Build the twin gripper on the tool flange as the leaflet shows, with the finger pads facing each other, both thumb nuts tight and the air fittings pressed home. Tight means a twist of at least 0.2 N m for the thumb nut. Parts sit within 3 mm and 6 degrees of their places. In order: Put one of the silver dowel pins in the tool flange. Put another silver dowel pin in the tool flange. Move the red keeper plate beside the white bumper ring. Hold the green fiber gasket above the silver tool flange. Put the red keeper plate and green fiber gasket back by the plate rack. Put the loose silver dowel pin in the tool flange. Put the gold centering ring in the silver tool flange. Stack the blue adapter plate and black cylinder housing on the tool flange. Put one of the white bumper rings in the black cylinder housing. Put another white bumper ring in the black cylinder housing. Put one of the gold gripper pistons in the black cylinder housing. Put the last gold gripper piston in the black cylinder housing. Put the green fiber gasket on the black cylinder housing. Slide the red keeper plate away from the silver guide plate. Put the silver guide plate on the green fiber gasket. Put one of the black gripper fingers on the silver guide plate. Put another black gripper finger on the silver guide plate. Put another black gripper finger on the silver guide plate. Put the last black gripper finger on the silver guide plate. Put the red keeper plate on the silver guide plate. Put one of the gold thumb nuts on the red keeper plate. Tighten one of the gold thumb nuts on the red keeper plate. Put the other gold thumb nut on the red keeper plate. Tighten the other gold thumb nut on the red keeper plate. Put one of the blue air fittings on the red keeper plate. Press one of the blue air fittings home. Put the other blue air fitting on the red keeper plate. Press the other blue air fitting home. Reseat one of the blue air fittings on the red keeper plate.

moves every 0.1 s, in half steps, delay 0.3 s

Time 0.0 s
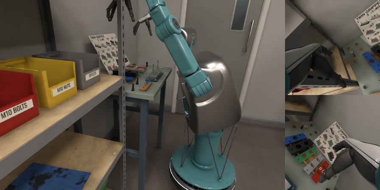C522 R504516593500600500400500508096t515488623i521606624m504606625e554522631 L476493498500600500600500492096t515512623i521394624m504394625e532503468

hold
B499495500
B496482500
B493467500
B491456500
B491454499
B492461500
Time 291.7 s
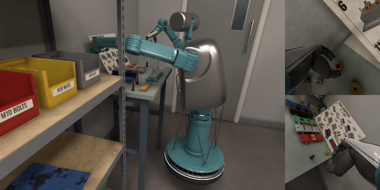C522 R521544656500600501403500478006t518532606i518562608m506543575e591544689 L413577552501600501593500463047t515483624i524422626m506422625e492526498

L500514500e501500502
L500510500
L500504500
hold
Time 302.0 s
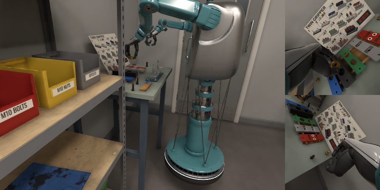C522 R521544656500600501403500478006t518532606i518562608m506543575e613503683 L488551560500600501593500463025t515474624i525436625m506434625e511472482

L575512508
L569510509
L567516506
L568520503
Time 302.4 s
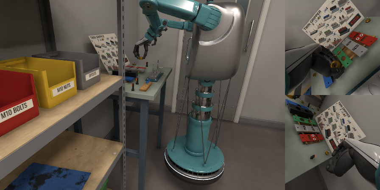C522 R521544656500600501403500478006t518532606i518562608m506543575e613502683 L504551562500600501593500463025t515474624i525436625m506434625e511470488

L563530503
L559540503
L546552503e497538546
L532558502
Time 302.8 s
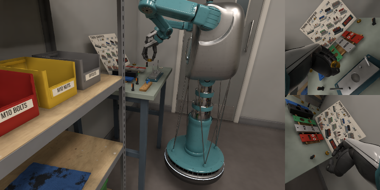C522 R521544656500600501403500478006t518532606i518562608m506543575e613502683 L518555563500600501593500463025t515474624i525436625m506434625e510474495

L517552503e499554516
L505538502e499554498
L502522499
hold
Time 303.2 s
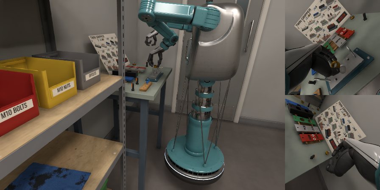C522 R521544656500600501403500478006t518532606i518562608m506543575e613503683 L527567564501600501593500463025t515474624i525436625m506434625e509483504

hold
hold
L500504500
L500510500
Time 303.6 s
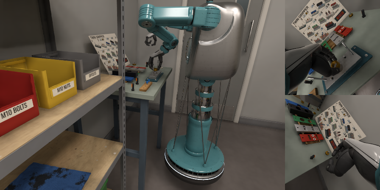C522 R521544656500600501403500478006t518532606i518562608m506543575e613502683 L528571564501600501593500463025t515474624i525436625m506434625e509490504

L500512500
L502514499
L502514499
L500512500t502488497i498507498m500504499
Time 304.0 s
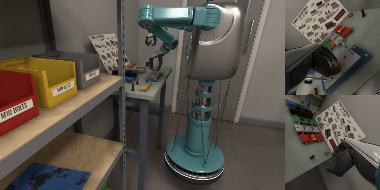C522 R521544656500600501403500478006t518532606i518562608m506543575e613502683 L528572564500600501593500463025t515474624i525436625m506434625e509491504

L498508501
L500506500
L503506501
L501506502
